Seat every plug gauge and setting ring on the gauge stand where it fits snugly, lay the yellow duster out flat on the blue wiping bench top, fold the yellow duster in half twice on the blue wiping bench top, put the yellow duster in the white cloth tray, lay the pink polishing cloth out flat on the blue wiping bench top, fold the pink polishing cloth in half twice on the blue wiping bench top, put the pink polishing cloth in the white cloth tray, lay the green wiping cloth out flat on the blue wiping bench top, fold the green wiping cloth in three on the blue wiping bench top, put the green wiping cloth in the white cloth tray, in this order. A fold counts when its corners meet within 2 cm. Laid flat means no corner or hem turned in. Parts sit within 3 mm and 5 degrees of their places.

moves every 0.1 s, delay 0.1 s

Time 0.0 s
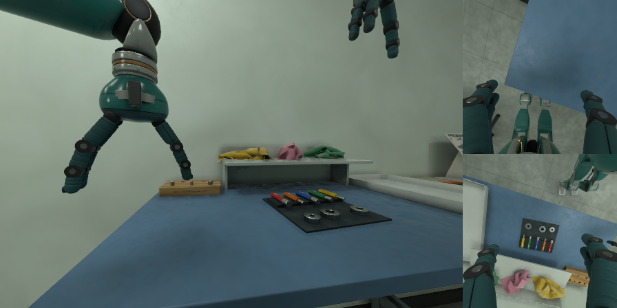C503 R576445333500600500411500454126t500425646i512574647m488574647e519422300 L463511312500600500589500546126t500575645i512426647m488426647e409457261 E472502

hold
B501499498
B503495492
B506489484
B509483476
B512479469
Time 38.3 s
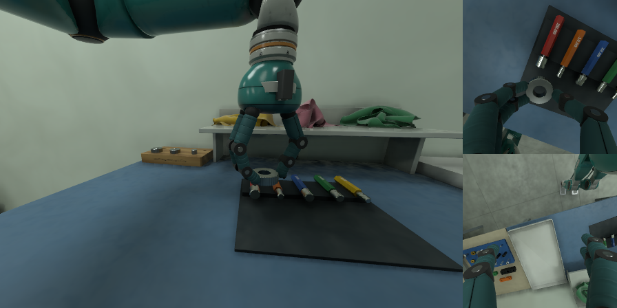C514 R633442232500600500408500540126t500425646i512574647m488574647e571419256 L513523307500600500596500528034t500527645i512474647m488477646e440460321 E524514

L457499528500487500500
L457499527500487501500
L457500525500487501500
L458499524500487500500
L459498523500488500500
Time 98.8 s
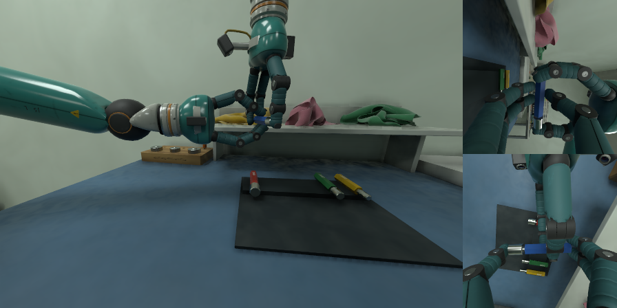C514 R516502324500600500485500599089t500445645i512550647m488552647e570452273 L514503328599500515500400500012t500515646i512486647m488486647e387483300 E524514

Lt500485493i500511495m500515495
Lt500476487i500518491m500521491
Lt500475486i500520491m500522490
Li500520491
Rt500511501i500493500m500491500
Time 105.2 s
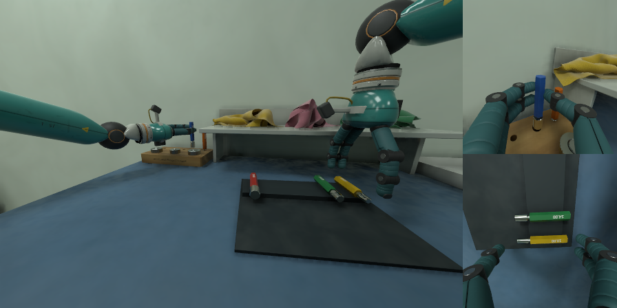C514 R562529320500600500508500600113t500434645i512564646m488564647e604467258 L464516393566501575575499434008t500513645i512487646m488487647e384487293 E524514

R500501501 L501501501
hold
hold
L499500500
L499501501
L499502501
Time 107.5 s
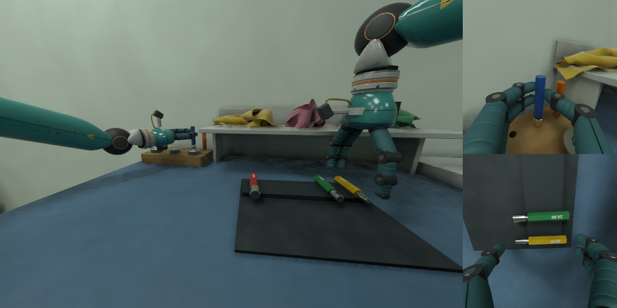C514 R562529321500600500508500600113t500434645i512564646m488564647e604467258 L464520394565501576576499435008t500513645i512487646m488487647e386490294 E524514

hold
hold
R500502500 L500501500
R499504500 L500502500
R500507500 L500504500
R501508500 L499505500
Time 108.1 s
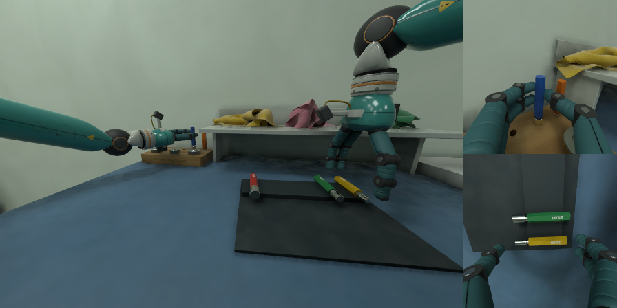C514 R562531321500600500508500600113t500434645i512564646m488564647e604468258 L464520394565501576576499435008t500513645i512487646m488487647e386491294 E524514

R501508500 L499505500
R500508500 L499505500
R499508500 L500505500
R499508500500501500500 L500505500
R500507500 L500504500
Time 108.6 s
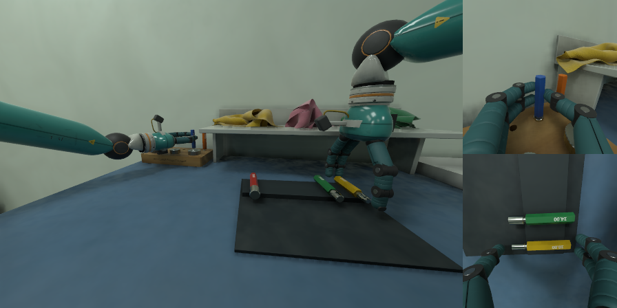C514 R562535321500600500509500600113t500434645i512564646m488564647e603471259 L464523394565501576576499435008t500513645i512487646m488488647e387492294 E524514

R501505500 L500503501
L500503501
L500503500
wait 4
R499500501 Lt500477488i500522489
hold
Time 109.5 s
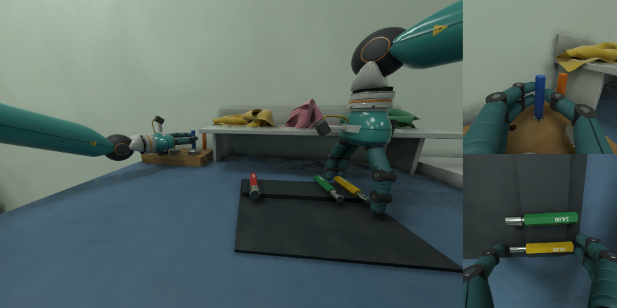C514 R562537321500600500509500600113t500434645i512564646m488564647e603471259 L464523395565500576576499435008t500513645i512487646m488488647e387493294 E524514

hold
hold
R500499501t500507500i500494500m500495500 Lt500488495i500511495m500511496
R501498501 L500502500t500499500i500501500m500501500
Rt500505500i500494500m500495500 Lt500501500i500499500m500499500
R500500500t500502500i500494500m500495500 L500501500t500502500i500497500m500497500
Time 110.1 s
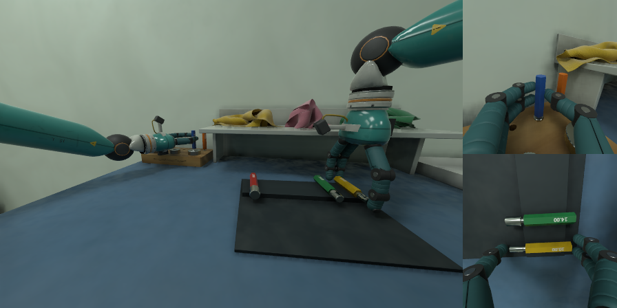C514 R563536321500600500509500600102t500440645i512559646m488559647e603471259 L464523395565500576576499435011t500515645i512486647m488486647e387493294 E524514

Ri500494500m500495500 Lt500503499i500496499m500496499
Rt500502500i500494500m500495500 Lt500508500i500492500m500491500
Rt500503500i500494500m500495500 Lt500508500m500492500
Rt500504500i500494500m500495500
Rt500499500i500499500m500495500
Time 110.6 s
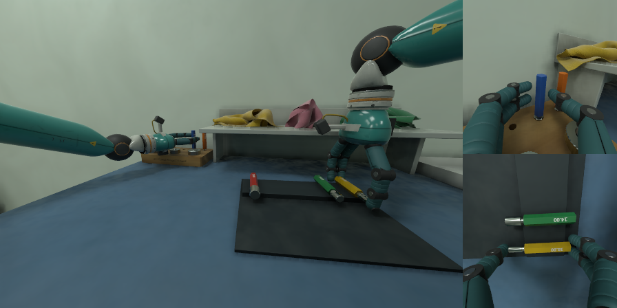C514 R562536321500600500509500600093t500442645i512552646m488553647e603471259 L464524394565501576576499435027t500523645i512479647m488478647e387493294 E524514

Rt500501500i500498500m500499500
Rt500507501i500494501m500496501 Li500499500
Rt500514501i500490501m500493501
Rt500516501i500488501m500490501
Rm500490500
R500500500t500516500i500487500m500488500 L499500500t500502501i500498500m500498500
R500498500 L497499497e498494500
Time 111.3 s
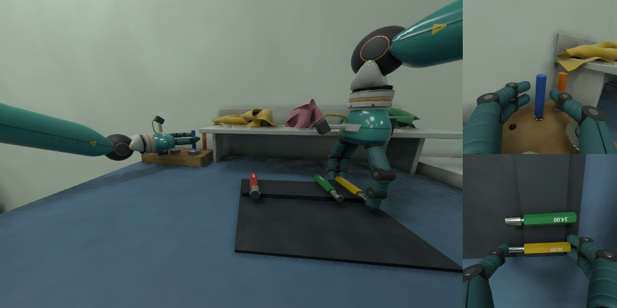C514 R562536321500600500509500600090t500444646i512550647m488551647e603471259 L464524394565501576576499435030t500524645i512477647m488477647e387493294 E524514

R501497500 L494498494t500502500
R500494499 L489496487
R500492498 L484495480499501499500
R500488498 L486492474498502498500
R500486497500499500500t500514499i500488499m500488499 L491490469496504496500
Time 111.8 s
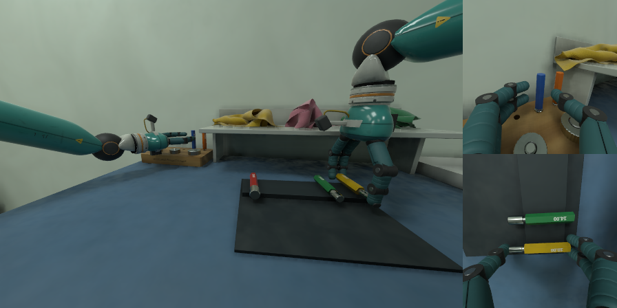C514 R562534320500600500509500600083t500448646i512547647m488549647e604470258 L459522389566501575575498434034t500526645i512475647m488475647e382487291 E524514

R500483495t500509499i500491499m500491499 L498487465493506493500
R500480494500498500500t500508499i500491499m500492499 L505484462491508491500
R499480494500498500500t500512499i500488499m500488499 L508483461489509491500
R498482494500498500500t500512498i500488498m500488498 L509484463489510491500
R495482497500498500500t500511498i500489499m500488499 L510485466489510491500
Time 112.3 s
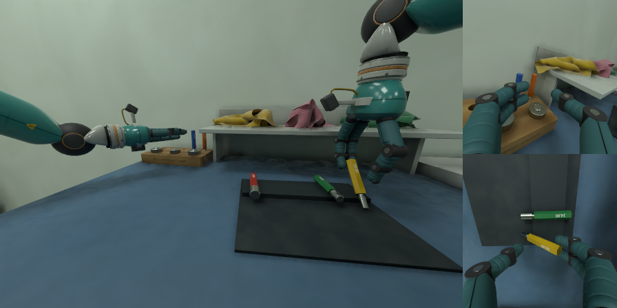C514 R562524318500600500506500600042t500469644i512528645m488530646e606464256 L460514368575502566565477427034t500526645i512475647m488475647e376467283 E524514

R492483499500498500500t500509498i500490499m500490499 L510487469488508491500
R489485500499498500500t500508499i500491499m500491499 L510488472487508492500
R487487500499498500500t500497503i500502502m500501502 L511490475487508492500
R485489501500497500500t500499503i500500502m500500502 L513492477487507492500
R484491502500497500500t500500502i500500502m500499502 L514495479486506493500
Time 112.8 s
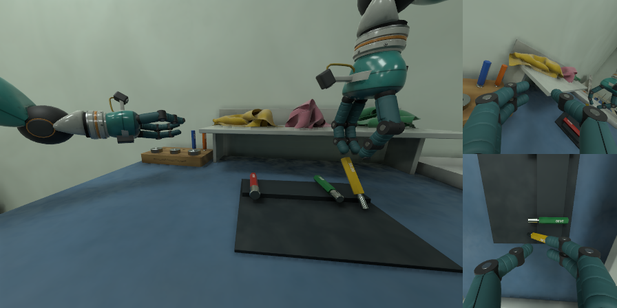C514 R558516317500600500503500600021t500480643i512517644m488518645e603461258 L465508353584503555550454427034t500526645i512475647m488475647e377457281 E524514

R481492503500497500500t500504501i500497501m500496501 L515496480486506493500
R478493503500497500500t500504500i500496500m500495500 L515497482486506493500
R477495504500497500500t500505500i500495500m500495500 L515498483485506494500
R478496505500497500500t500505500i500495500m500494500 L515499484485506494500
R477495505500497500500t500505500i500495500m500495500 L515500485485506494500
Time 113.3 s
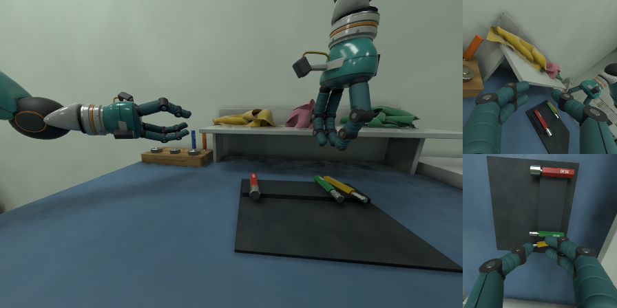C514 R546512319500600500497500600014t500483645i512514646m488515647e595459263 L474506342590505543533428440034t500526645i512475647m488475647e377454281 E524514

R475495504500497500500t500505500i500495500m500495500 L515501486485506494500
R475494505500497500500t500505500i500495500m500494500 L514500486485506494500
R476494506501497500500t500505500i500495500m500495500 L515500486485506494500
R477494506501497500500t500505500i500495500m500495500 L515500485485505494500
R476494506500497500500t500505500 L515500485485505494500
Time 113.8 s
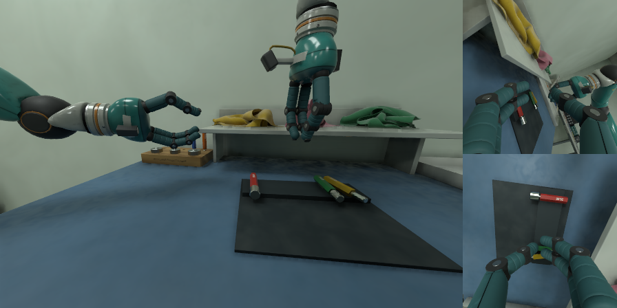C514 R533509321500600500491500600000t500490645i512507647m488507647e584457268 L483506334595504532518410460034t500526645i512475647m488475647e377459282 E524514

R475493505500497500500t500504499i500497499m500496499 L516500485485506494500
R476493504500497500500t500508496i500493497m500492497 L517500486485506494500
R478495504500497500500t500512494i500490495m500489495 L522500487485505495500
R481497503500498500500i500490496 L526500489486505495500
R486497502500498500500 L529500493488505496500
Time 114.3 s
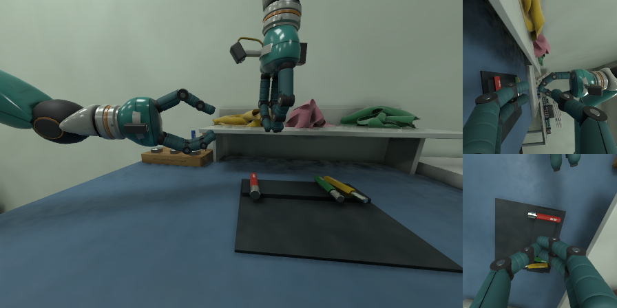C514 R522506323500600500486500599000t500495644i512503646m488502646e574455271 L491506327597502523506402483034t500526645i512475647m488475647e377467284 E524514

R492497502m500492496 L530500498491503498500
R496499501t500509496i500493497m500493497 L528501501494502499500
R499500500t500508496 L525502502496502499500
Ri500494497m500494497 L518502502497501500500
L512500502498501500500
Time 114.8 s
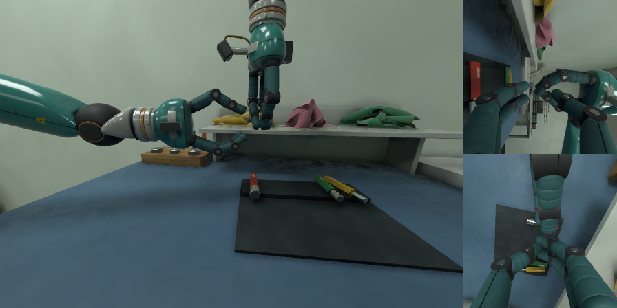C514 R517505324501600500484500599000t500496644i512502646m488502646e570455272 L507506325599500517500400498034t500526645i512475647m488475647e383482292 E524514

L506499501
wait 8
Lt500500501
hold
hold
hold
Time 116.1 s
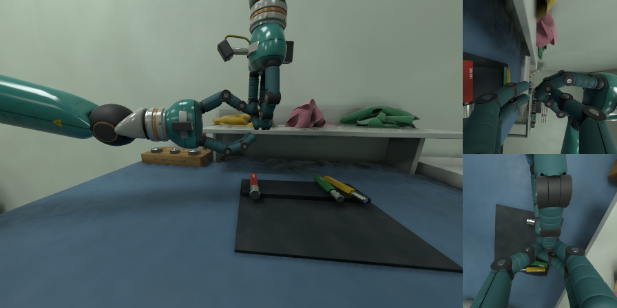C514 R517505324500600500484500599000t500496644i512502646m488502646e570455272 L510506326599500516500400500034t500526645i512475647m488475647e385484294 E524514

hold
hold
hold
hold
Lt500500499
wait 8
Lt500501501
hold
hold
hold
hold
hold
hold
hold
Lt500499500
hold
hold
hold
hold
hold
hold
Lt500500499
hold
hold
Lt500501500
hold
hold
hold
hold
hold
hold
Lt500500501
hold
hold
hold
hold
hold
R505500498 L499500501
R511500497t500499500i500503500m500503500 L497500501
R519500495t500471506i500530505m500530505 L495500501
R525501494t500452505i500549504m500549504e525498492 L493500500
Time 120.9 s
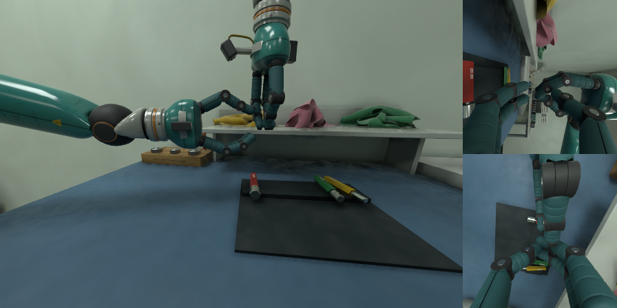C514 R520505323500600500484500599000t500495644i512503646m488503646e573455272 L509506326599500516500400500034t500527646i512475647m488475647e384483294 E524514

R532504492500502500500t500446500i500551501m500551501 L493500500
R537508490500503500500t500462495i500536496m500536496 L494500499
R540512491500504500500i500520495m500520495 L494499498
R542516492500504500500t500492498i500510497m500510497 L494499498
R542517491500505500500 L494499499
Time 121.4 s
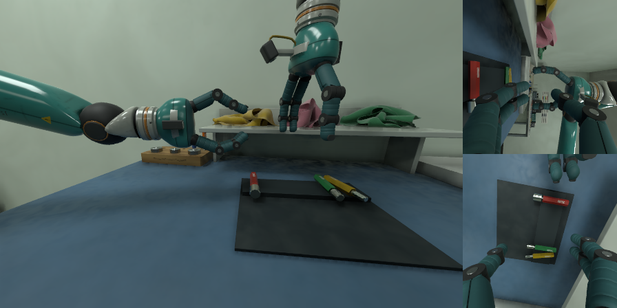C514 R538508320500600500490500599108t500436646i512561647m488561647e591456265 L504505327599500515500400500034t500526646i512475647m488475647e381478294 E524514

R541517491499505500500 L494499499
R536519493499504500500t500501500 L493500499
R528521496500503500500t500501500 L491501499
R516524500 L490501498
R507525504 L491500498
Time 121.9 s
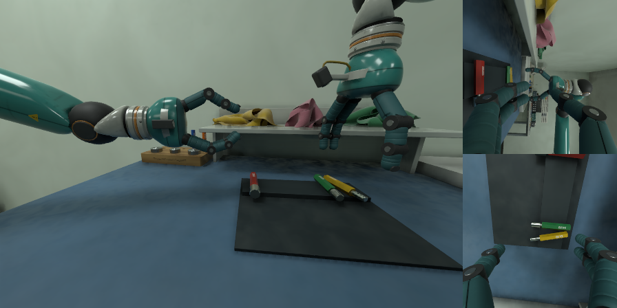C514 R557518316500600500497500600112t500435646i512564647m488564647e603462257 L500505326599500515500400500034t500526646i512475647m488475647e379473292 E524514

R503522508 L492500499
R504517511 L493500500
R503512511 L495500500
R501509508 L497500500
R501505504 L498500500
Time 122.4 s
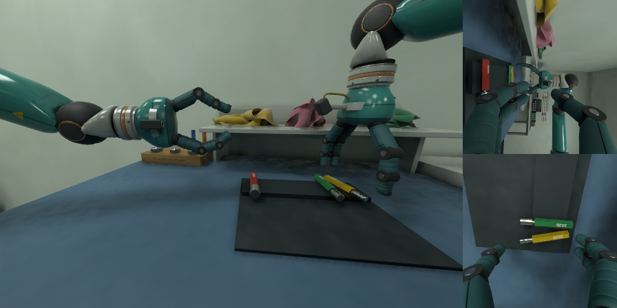C514 R558528321500600500497500600112t500435646i512564647m488564647e601467260 L497505326599500515500400500034t500526646i512475647m488475647e378470290 E524514

hold
hold
hold
R500502501
R500504501
R500507500
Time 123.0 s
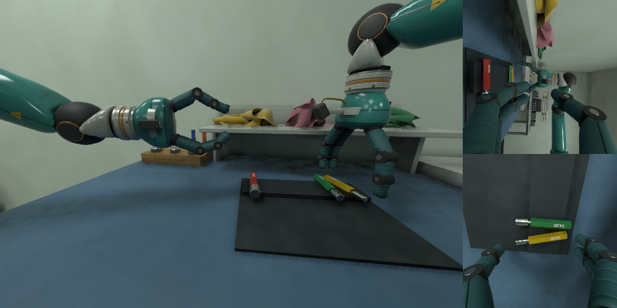C514 R559529322500600500497500600112t500435646i512564647m488564647e600468260 L496505326599500515500400500034t500526646i512475647m488475647e378470290 E524514

R500508500
R500509500
R501509501
R501508501
R500506500
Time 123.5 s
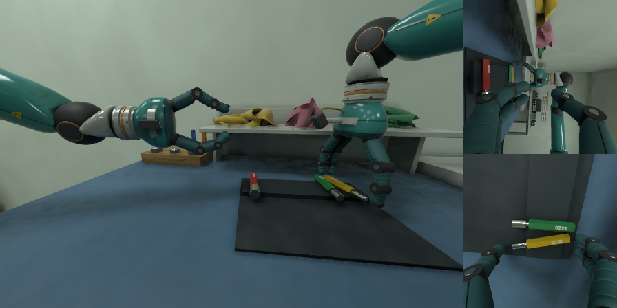C514 R559533322500600500497500600112t500435646i512564647m488564647e600470260 L496505326599500515500400500034t500526646i512475647m488475647e378470290 E524514

R500503500
hold
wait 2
Rt500508502i500490502
hold
Ri500490502
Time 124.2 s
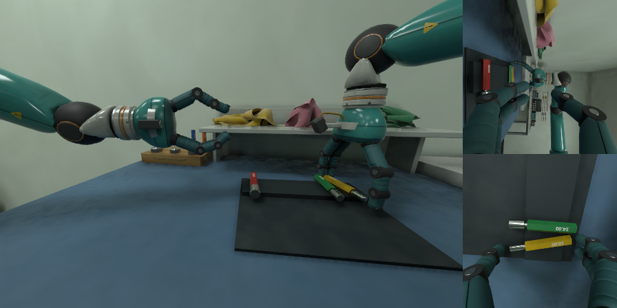C514 R559535322500600500497500600109t500436646i512562647m488564647e600470260 L496505326599500515500400500034t500526646i512475647m488475647e378470290 E524514

Rt500504500i500494500
Ri500495500
Rt500503500i500495500
Rt500504500i500494500
Rt500505500i500493500
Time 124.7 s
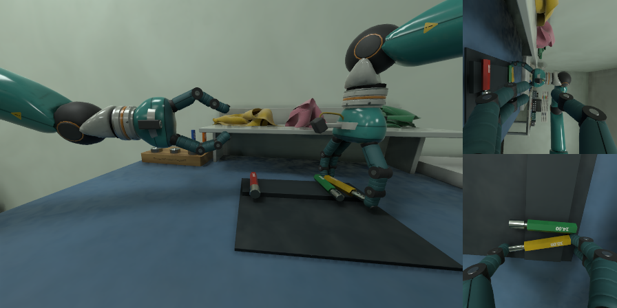C514 R559535322500600500497500600098t500443647i512553648m488564647e600470260 L496505326599500515500400500034t500526646i512475647m488475647e378470290 E524514

Rt500506500
Rt500507500
Rt500507501
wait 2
R500498500
R501495499
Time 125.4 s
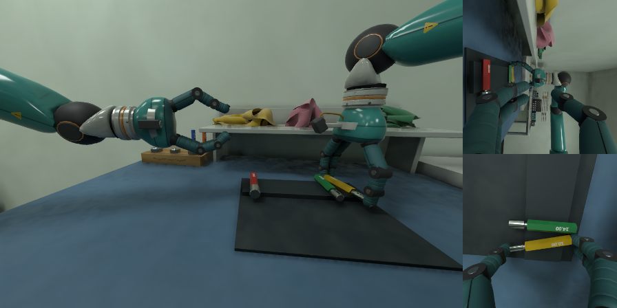C514 R559535322500600500497500600096t500445647i512553648m488564647e600470260 L496505326599500515500400500034t500526646i512475647m488475647e378470290 E524514

R501493499
R500492499
R500493499
R500494500
hold
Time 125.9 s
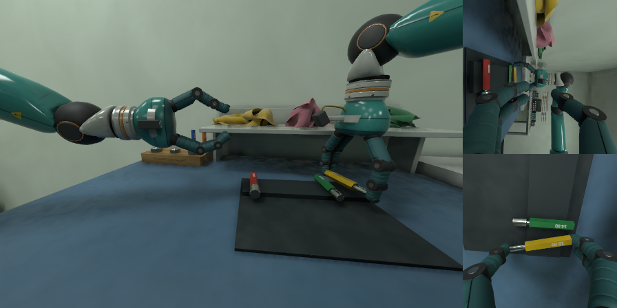C514 R559531321500600500497500600096t500445647i512553648m488564647e601468259 L496505326599500515500400500034t500526646i512475647m488475647e378470290 E524514

hold
hold
R499498498
R497494496
R495489494
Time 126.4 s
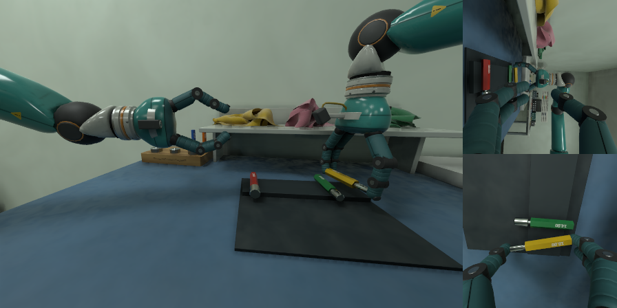C514 R559530321500600500497500600096t500445647i512553648m488564647e601468259 L496505326599500515500400500034t500526646i512475647m488475647e378470290 E524514

R493485493e501488499
R490482493
R486480494
R480478498
R474478502
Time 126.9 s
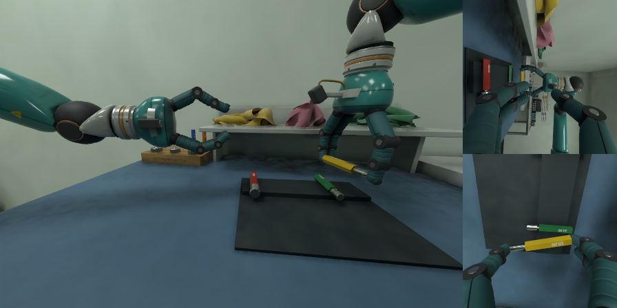C514 R553521318500600500497500600096t500445647i512553648m488564647e601463259 L496504326599500515500400500034t500526646i512475647m488475647e378470290 E524514

R472479505
R471480505 L500500500
R471481504500499500500 L501500500
R472483504 L503499500
R472484505 L506499501
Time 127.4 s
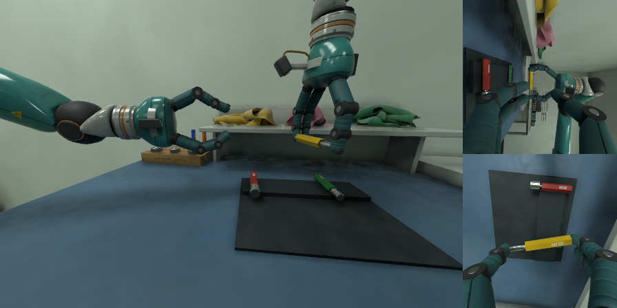C514 R537509320500600500496500600096t500445647i512553648m488564647e588456266 L497504326599500515500400500034t500526646i512475647m488475647e378470291 E524514

R472486506 L509500502
R472489506 L514500503
R473493506 L517501503
R477495505 L519500503
R480496504 L518499503
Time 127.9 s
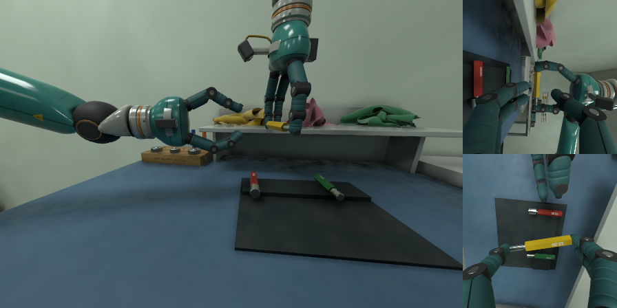C514 R523504323500600500496500600096t500445647i512554648m488564647e578453270 L503504327599500515500400500034t500526646i512475647m488475647e380476293 E524514

R485497503 L514499502
R491498503 L508501501
R496499502 L504501501
L501500500
hold
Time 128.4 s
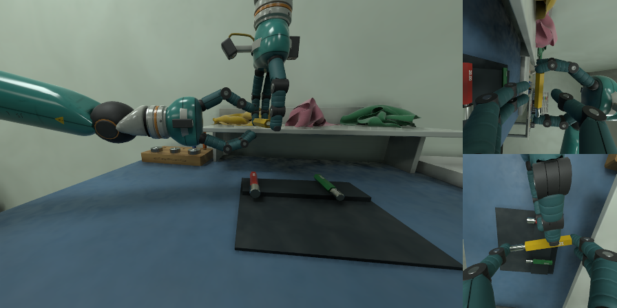C514 R518503324500600500496500600096t500445647i512553648m488564647e571453272 L509504328599500515500400500034t500526646i512475647m488475647e383482296 E524514

hold
L503500501
L507500502
L510500502
L511500502
L510500501
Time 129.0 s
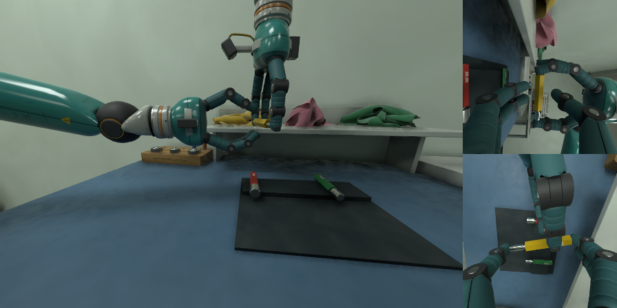C514 R518503324500600500496500600096t500445647i512553648m488564647e571453272 L511504328599500515500400500034t500526646i512475647m488475647e385484298 E524514

L508500501
hold
L501500500
hold
hold
L500501500t500494500i500506500m500506500
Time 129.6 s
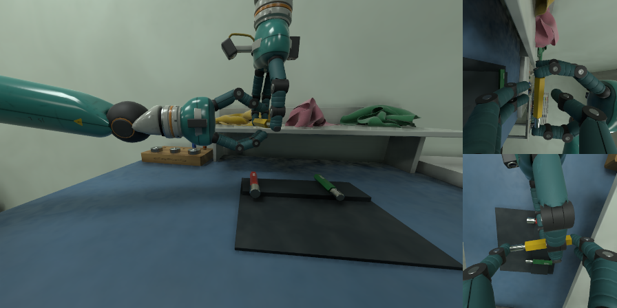C514 R518503324500600500496500600096t500445647i512553648m488564647e571453272 L514504329599500515500400500034t500526646i512475647m488475647e387487299 E524514

hold
Lt500494500m500506500
Lt500494500i500506500m500506500
Lt500494500i500506500m500506500
Lt500494500i500506500m500506500
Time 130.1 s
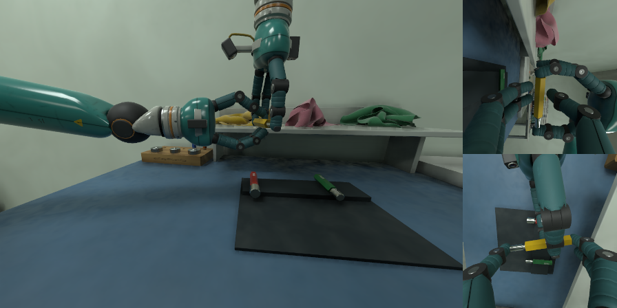C514 R518503324500600500496500600096t500445647i512554648m488564647e571453272 L514505329599500515500400500019t500518646i512482647m488482647e387487299 E524514

Lt500494500i500506500m500506500
Lt500494500i500503500m500503500
L501500500t500490496i500508497m500508497
Lt500481490i500515493m500516493
Lt500474484i500521489m500522489
